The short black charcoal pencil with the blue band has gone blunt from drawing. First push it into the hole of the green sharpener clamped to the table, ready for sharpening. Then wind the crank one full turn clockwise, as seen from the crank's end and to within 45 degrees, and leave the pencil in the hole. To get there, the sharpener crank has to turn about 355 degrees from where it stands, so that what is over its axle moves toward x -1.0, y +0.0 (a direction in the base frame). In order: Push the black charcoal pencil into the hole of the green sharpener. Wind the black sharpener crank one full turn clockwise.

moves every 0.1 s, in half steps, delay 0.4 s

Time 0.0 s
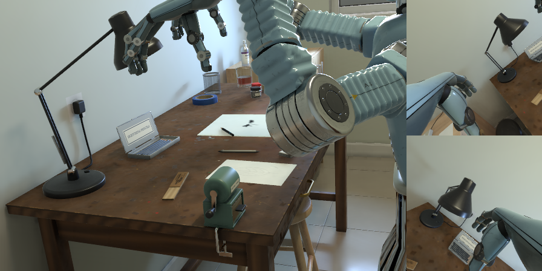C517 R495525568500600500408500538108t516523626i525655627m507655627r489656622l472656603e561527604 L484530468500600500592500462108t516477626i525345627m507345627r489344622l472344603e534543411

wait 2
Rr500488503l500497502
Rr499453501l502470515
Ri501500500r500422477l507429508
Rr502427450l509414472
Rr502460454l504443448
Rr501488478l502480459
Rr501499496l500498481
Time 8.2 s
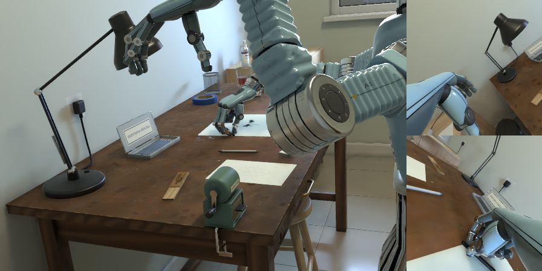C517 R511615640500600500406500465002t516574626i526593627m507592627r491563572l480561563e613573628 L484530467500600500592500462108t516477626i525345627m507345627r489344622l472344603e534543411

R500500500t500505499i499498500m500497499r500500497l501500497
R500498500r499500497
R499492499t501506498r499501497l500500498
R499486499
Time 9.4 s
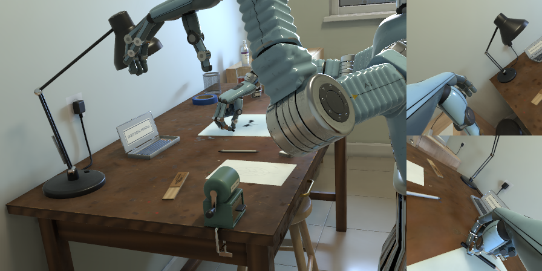C517 R511610640500600500406500465000t516577626i525593627m507593628r491563563l479562555e613571629 L484530468500600500592500462108t516477626i525345627m507345627r489344622l472344603e534543411

Rt500493502i501502501m500504501r500500504l501499504
R500498500t500494502r500499512l502499510
hold
Ri500501500
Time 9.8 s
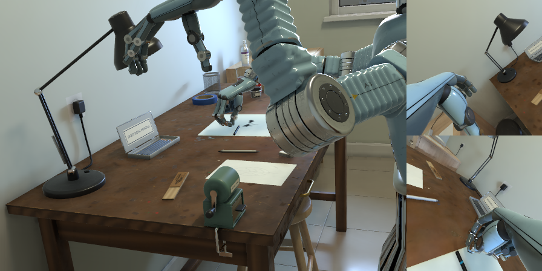C517 R511607640500600500406500465000t517581624i525591626m506590626r490564561l478562553e613569630 L484530468500600500592500462108t516477626i525345627m507345627r489344622l472344603e534543411

hold
hold
Rt500497501i500499500
Rt500501499i499497499m500498499r500500497l501500498
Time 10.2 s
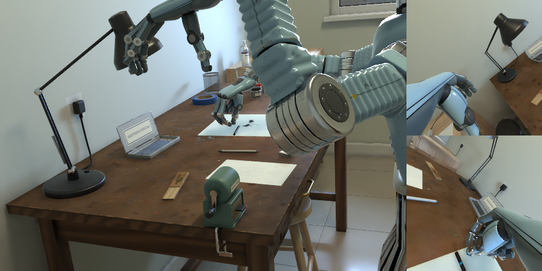C517 R511607640500600500406500465001t516576626i526593627m506593627r490563570l479560561e614569630 L484530468500600500592500462108t516477626i525345627m507345627r489344622l472344603e534543411

Rt501506498i499495498m500496498r500500496l501500496
Rt501507497i499495498m500495498
Ri499497499m500497499r500500497
R503500500500504500500t500501499i500503501m500503501r500500499l501500500
R504500502500508500500t500496500i501510501m500511501r500500502l501500502
R504500504500512500500t500493501i502513501m500514502l500500502
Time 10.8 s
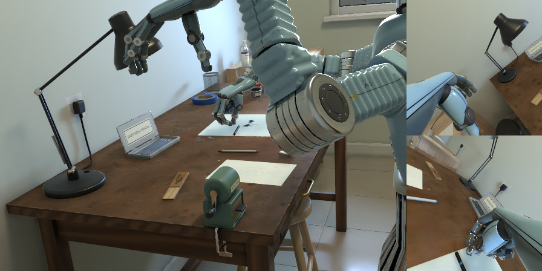C517 R511607640500600500406500465000t517578626i525589626m506591626r491563568l480561560e614569630 L484530468500600500592500462108t516477626i525345627m507345627r489344622l472344603e534543411

R506502506500516500500i501513500m500513501r500500503l500500502
R508504506500520500500i500508500r500500503l500500502
R511504503500524500500
R510504505500526500500l501500501
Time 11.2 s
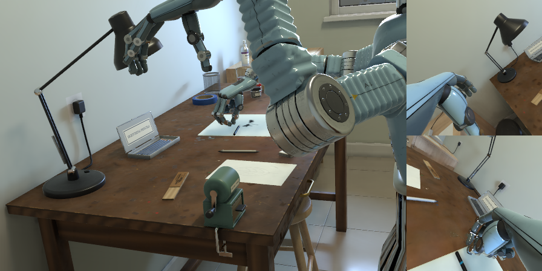C517 R512607640500600500405500469003t517577625i525596627m506597626r491563569l480561560e615569630 L484530468500600500592500462108t516477626i525345627m507345627r489344622l472344603e534543411

R510506505500526500500
R508506503500524500500
R507506502501524501500
R506506503501526501500
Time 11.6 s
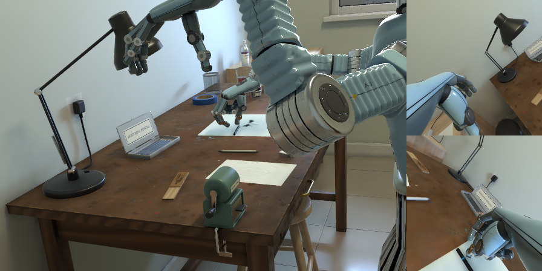C517 R513607641500600500401500485018t517572626i526606627m506607627r491563572l479561562e621568631 L484530468500600500592500462108t516477626i525345627m507345627r489344622l472344603e534543411

R506508503500526500500
R501508501500524500500
R501510501500522500500
R500510500500514500500
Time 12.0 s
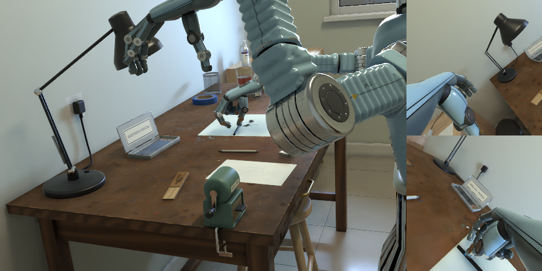C517 R515609642500600500400500505018t517572626i526606627m506607627r491563572l480561563e626567631 L484530468500600500592500462108t516477626i525345627m507345627r489344622l472344603e534543411

R500508500
R501510499
R501514499
R501512499
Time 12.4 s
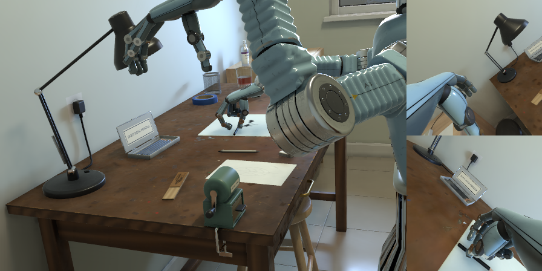C517 R515611643500600500403500522018t517572626i526606627m506607627r491563572l480561563e627568631 L484530468500600500592500462108t516477626i525345627m507345627r489344622l472344603e534543411

R501510499
R501508499
R500506500
hold
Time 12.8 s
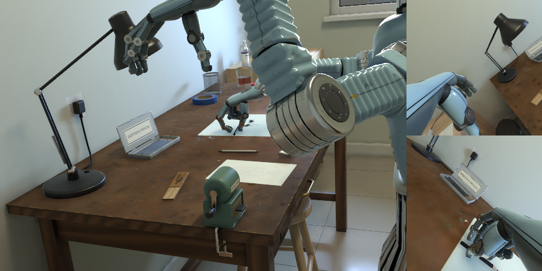C517 R515614643500600500403500523018t517572626i526606627m506607627r491563572l480561563e627569630 L484530468500600500592500462108t516477626i525345627m507345627r489344622l472344603e534543411

hold
Rt499504500i500495500m500495500
Rt500506500
Rt500506500i500495500m500495500
Rt500505500i500495500m500495500
Rt500504500i500495500m500495500
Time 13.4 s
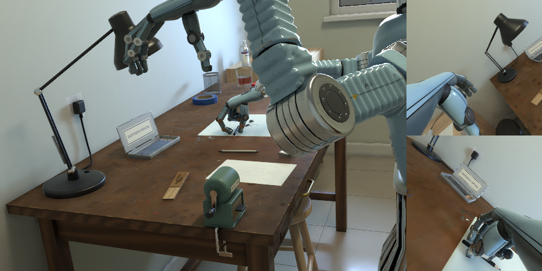C517 R515615642500600500403500523018t517572626i526606627m506607627r491563572l480561563e627570630 L484530468500600500592500462108t516477626i525345627m507345627r489344622l472344603e534543411

Rt500498500i500495500m500496500
Rt500499500i500495501m500496500
Rt500504499i499500500m501500500r500500499
Rt500506499i499500500r500500497l500500498
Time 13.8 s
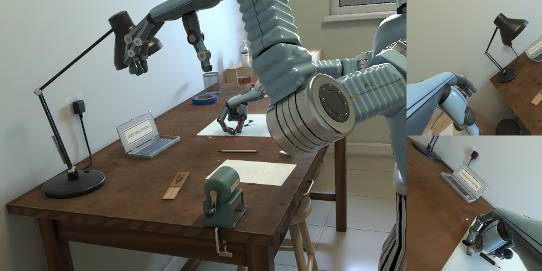C517 R515615643500600500403500523006t516577627i526600627m506600627r491563572l480561563e627570630 L484530468500600500592500462108t516477626i525345627m507345627r489344622l472344603e534543411

Rm500500499r500499496l501500496
Rt501505498i500498499r500499496
Rr500500496l501500497
Rr499500496l500500497
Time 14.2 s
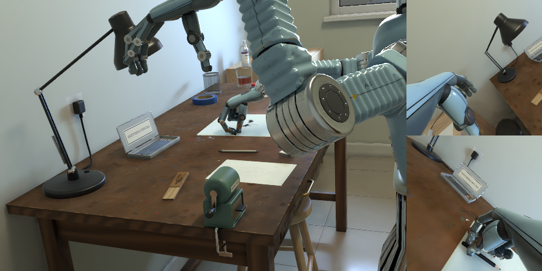C517 R515615643500600500403500523002t516577627i526595628m507596627r491563572l480561563e627570630 L484530468500600500592500462108t516477626i525345627m507345627r489344622l472344603e534543411

Rl500500497
Rr499501497l500501497
hold
hold
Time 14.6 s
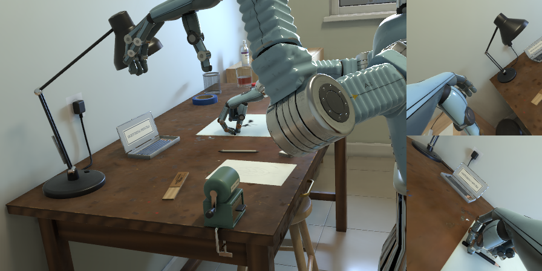C517 R515615643500600500403500523000t516580626i526596627m507598627r491562567l480561558e627570630 L484530468500600500592500462108t516477626i525345627m507345627r489344622l472344603e534543411

Rr500502498
hold
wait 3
R500500500
R500496500
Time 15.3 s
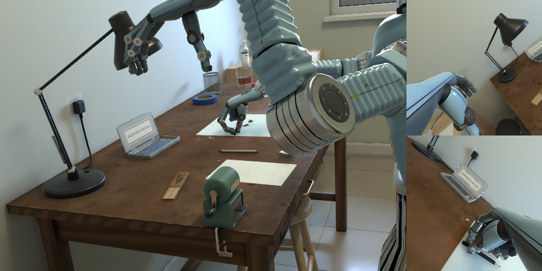C517 R515615643500600500403500523000t516580626i526596627m507598627r491564562l479562554e627570630 L484530468500600500592500462108t516477626i525345627m507345627r489344622l472344603e534543411

R501492501
R501488501
R500488500499498499500
R497488500499498496500
R493490504497494491500
R489492505497492489500
R489494505499492490500
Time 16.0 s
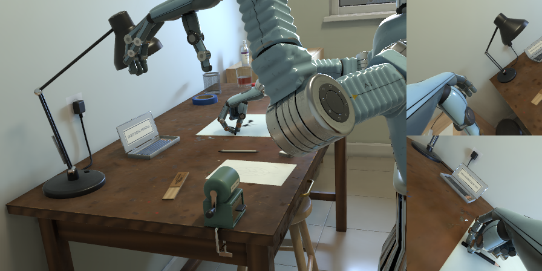C517 R516614643500600500403500523000t516581625i526596627m507598627r491564562l479562554e627569630 L484530468500600500592500462108t516477626i525345627m507345627r489344622l472344603e534543411

R489496505499494490500
R493498504499496493500
R494500503499496496500
Rt500501500m500499500
